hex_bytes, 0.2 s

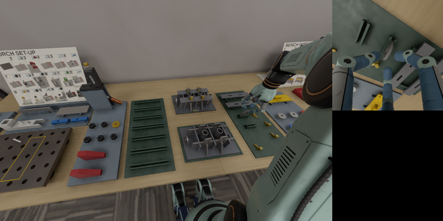R 456 453 398, 1 100 -1, -14 1 99, 30, tips 0 -23 146, 19 11 146, -20 12 146. Base. Camera 536, 0 77 64, 100 0 0

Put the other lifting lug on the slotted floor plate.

7EF80B8107ED81681ECAB800800800800800800800800800800800800
